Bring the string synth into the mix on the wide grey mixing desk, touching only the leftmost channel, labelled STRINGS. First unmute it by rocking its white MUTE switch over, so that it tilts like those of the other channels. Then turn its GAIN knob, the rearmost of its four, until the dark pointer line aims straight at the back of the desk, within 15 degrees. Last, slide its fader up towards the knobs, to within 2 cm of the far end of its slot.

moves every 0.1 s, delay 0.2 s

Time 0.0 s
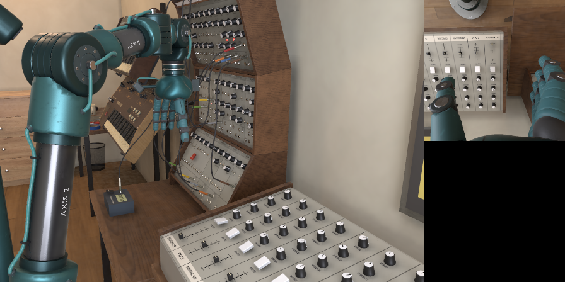C515 R477558495500600500460500591126t500424645i535574647m512574647r488574647l465574647

hold
Ri500503499l500503499
Ri500511495l500511495
Ri500520489l500520489
Ri500519489l500519489
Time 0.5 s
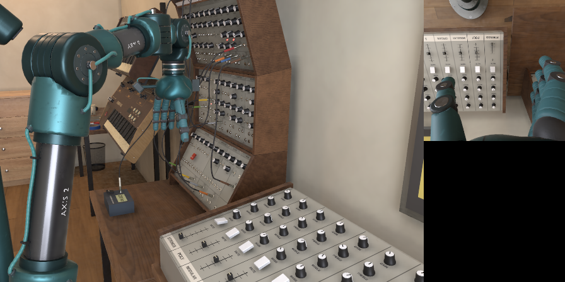C515 R477558495500600500460500591126t500424645i535575646m512574647r488574647l465575646

Ri500516489l500516489
Ri500511491l500511491
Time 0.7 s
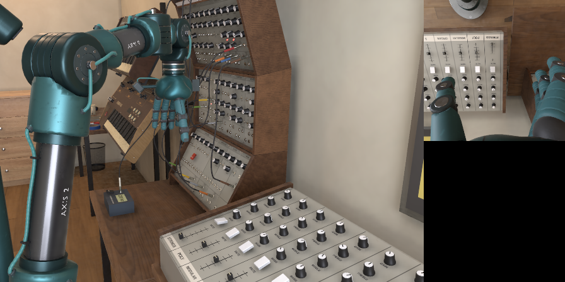C515 R477558495500600500460500591126t500424645i535591638m512574647r488574647l465591638

Ri500507494l500507494
hold
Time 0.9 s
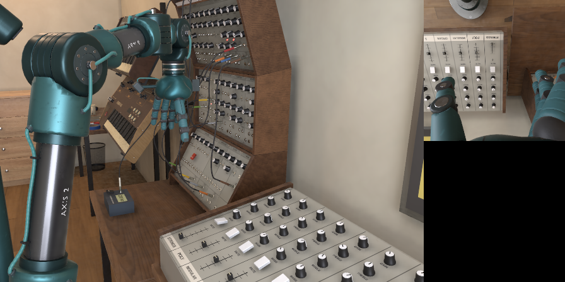C515 R477558495500600500460500591126t500424644i535597634m512574647r488574647l465597634

hold
R502504500t500504500m500496500r500496500
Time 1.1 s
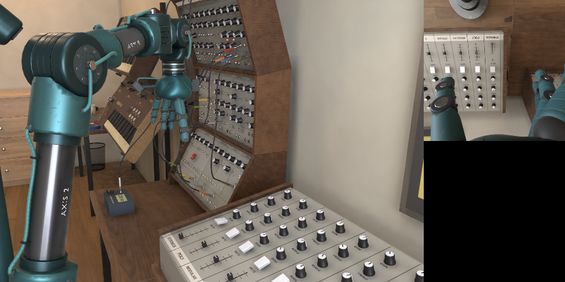C515 R477558495500600500460500591126t500424644i535602629m512574647r488574647l465602629

R505511501t500507500m500493500r500493500
R510521502501500500500t500510500m500491500r500491500
R514530503501500499500t500510499m500490499r500490499
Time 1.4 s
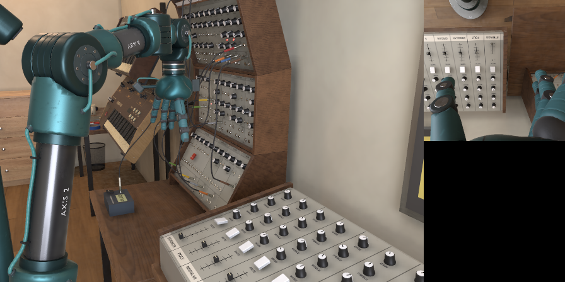C515 R477558495500600500460500591126t500425645i535602629m512572647r488572647l465602629

R517536503502500498500t500509499m500490499r500490499
R518540502t500508500m500490500r500490500
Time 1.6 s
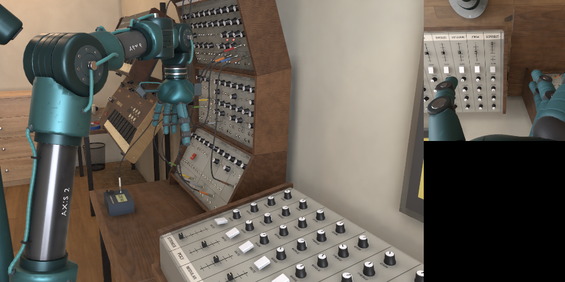C515 R479562495500600500460500591118t500431645i535602629m512566647r488566647l465602629

R518541501502500498500t500507500m500490500r500490500
R519542502t500507499m500489500r500489500
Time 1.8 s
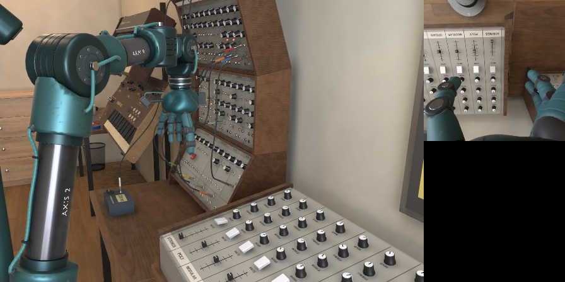C515 R483571496501600501460499591102t500437645i535602629m512558646r488558646l465602629

R518541502502500498500t500507499m500489500r500489500
R519542502t500508499m500489500r500489500
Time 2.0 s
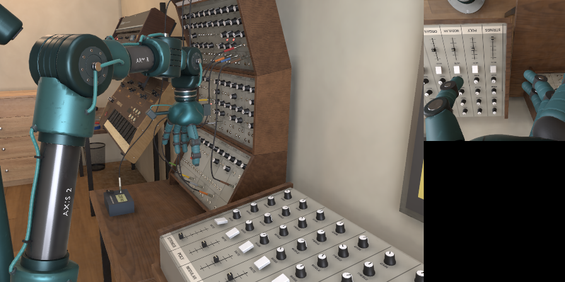C515 R485577496502600502460499591096t500440645i535602629m512554647r488554647l465602629

R518542502t500509500m500488500r500488500
R518543503501499499500t500510500m500488500r500488500
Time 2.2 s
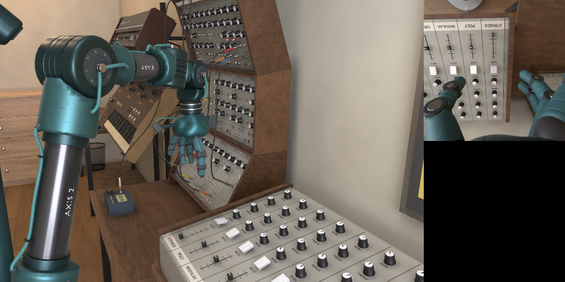C515 R489585497503600503460498591085t500443645i535602629m512547646r488547646l465602629

R517543503502500498500t500510500m500488500r500488500
R517544503t500511500m500488500r500488500
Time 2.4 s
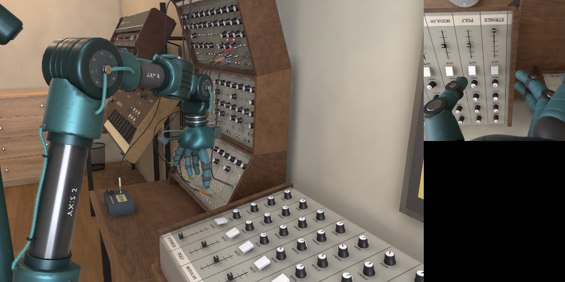C515 R493593498503600503460498591075t500447644i535602629m512540646r488540646l465602629

R515542503501500499500t500510500m500488500r500488500
R513539502t500510500m500488500r500488500
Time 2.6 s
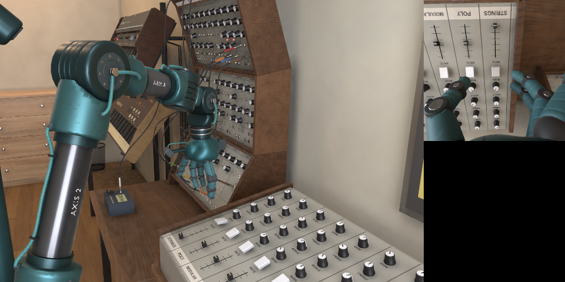C515 R496602498504600504459498591063t500452645i535602629m512533647r488533647l465602629

R509531501t500511500m500489500r500489500
R506523501t500512500m500495500r500495500
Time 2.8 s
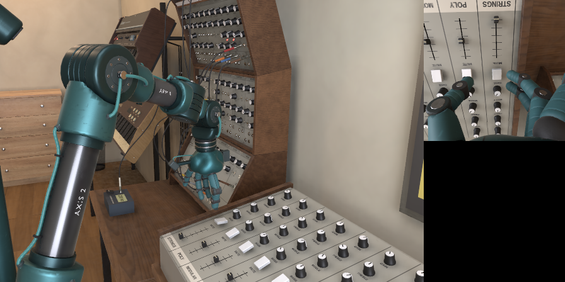C515 R499611499505600505459497591050t500457645i535602629m512526647r488526647l465602629

R502514501t500512500m500495500r500495500
Rt500512500
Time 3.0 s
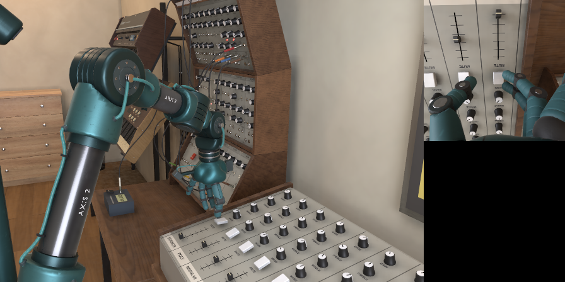C515 R501617499505600505459497591038t500462645i535602629m512519647r488519647l465602629

R500501500t500513500
Rt500513500
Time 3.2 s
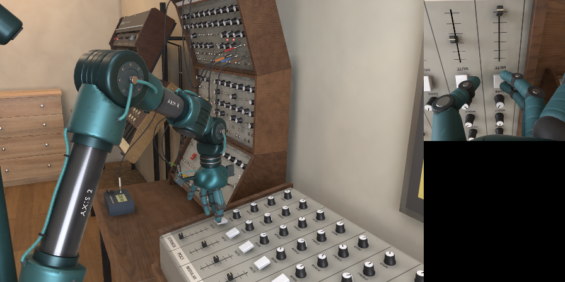C515 R502621499505600505459497591030t500468645i535602629m512516647r488516647l465602629

Rt500505499i500500501m500496499r500496499l500499501
Rt500501500i500501500m500499500r500499500l500501500
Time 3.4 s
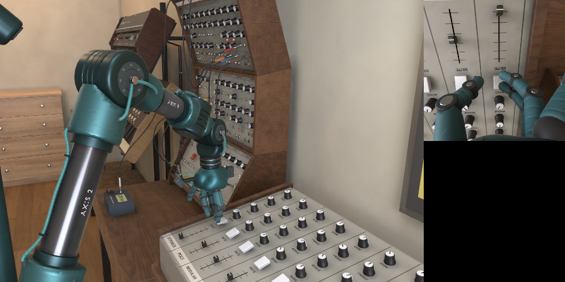C515 R502621500505600505459497591021t500475645i535602629m512514647r488514647l465602629

R501504500t500503500
R502511501t500506498i500499501m500497499r500497499l500500501
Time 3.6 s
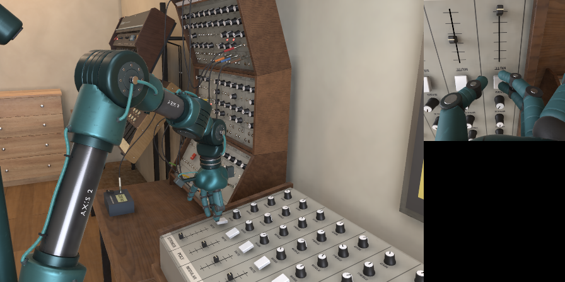C515 R502621499505600505459497591015t500480645i535602629m512513647r488513647l465602629

R502516501t500515494i500497503m500490496r500490496l500495504
R502516502t500502500i500501499m500501500r500501500l500499500
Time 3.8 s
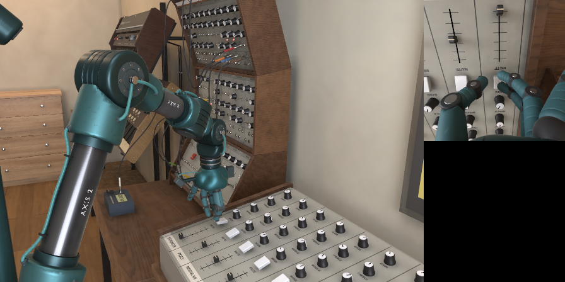C515 R502621500505600505459497591014t500480645i535603629m512512646r488512646l465603629

R502511501t500499501l500502498
Rr500507502
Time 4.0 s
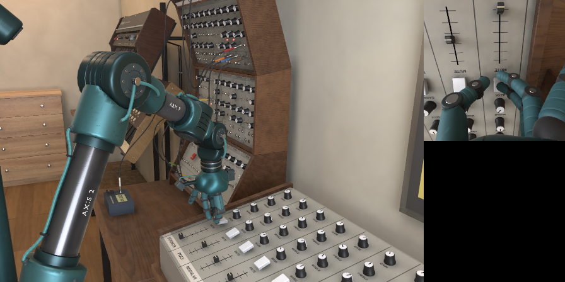C515 R503624500505600505459497591006t500485643i535601630m512509645r488509645l465601631

Rm500503501l500502498
Rr500507503l500504496
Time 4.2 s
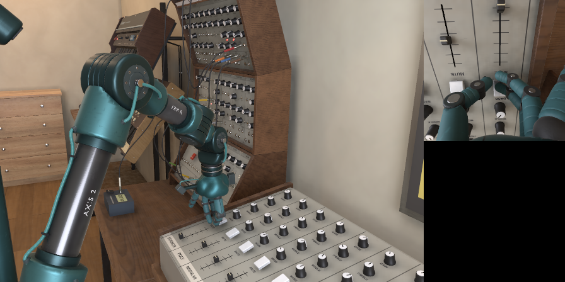C515 R503627500505600505459497591005t500487643i535602630m512510646r488509644l465598633

Rr500508504
R500499500t500497501m500504501r500512504l500504496
R499491500t500493500m500507500r500517503
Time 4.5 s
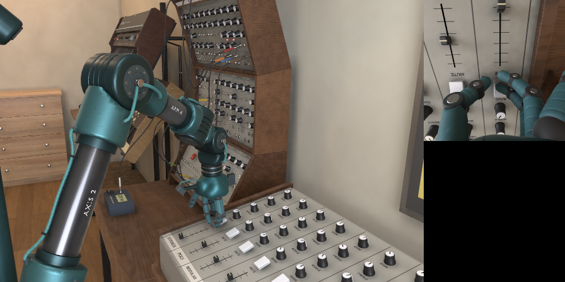C515 R503627500505600505459497591008t500485644i535603629m512513646r488509644l465598633

R500482500t500490500m500510500r500521502
R505471502501500499500t500489500m500510500r500513500
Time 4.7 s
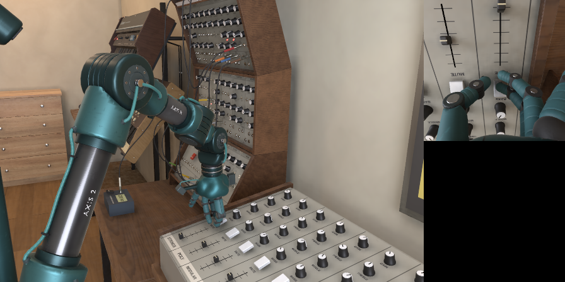C515 R503626500505600505459497591010t500484644i535603629m512514647r488511645l465599633

R515468507r500503499
R532474514502500498500r500498499l500504496
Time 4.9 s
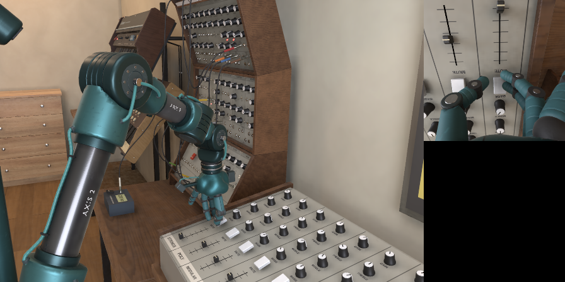C515 R503623500505600506459497591023t500480644i535603629m512519647r488524648l465598633

R546484519503500498500m500501500r500497500l500506494
R553489523503500497500r500498500
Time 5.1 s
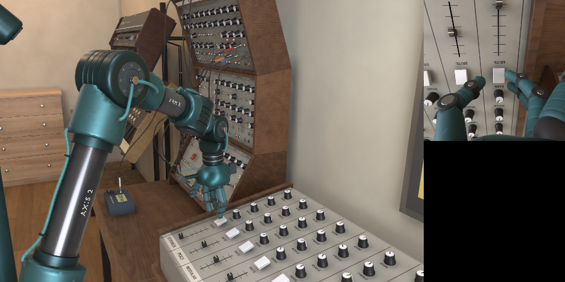C515 R505617501506600506459496591034t500475644i535603629m512524647r488529647l465598633

R555490525503500497500l500504496
R555490525503500497500l500504496
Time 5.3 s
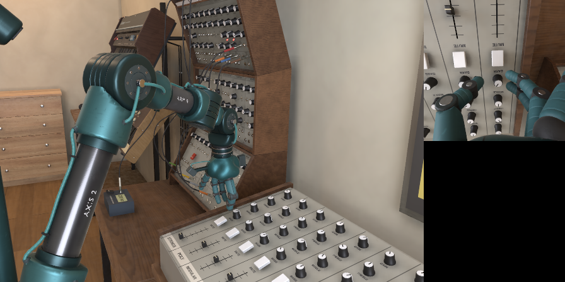C515 R513613505507599508459495591035t500473644i535603629m512526647r488527647l465598633

R556490523504500497500
R555490523504500497500l500504496
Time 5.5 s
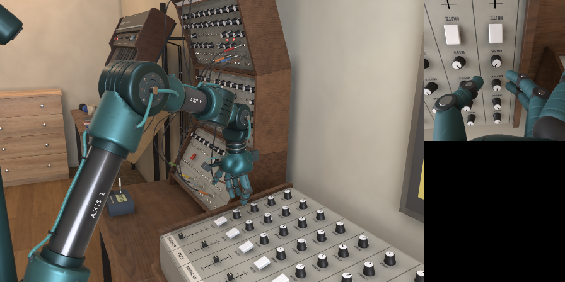C515 R524611511509599510459494591036t500472644i535603629m512526647r488526647l465599632

R555491523503500497500
R554495525503499496500
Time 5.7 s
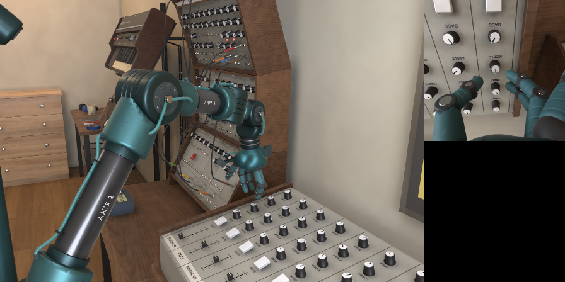C515 R535609516510599512459493591036t500472644i535603629m512526647r488526647l465598633

R548502523503500497500
R535515518503500498500l500504496
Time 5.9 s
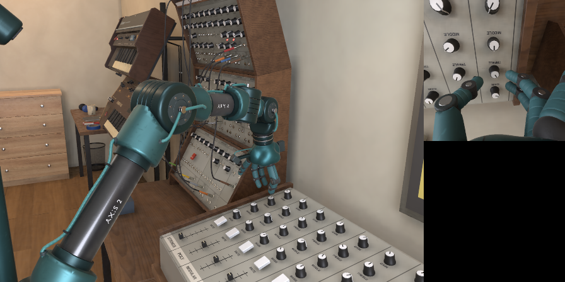C515 R545607520512598514459492591036t500472644i535603629m512526647r488526647l465598633

R521524511
R510524506
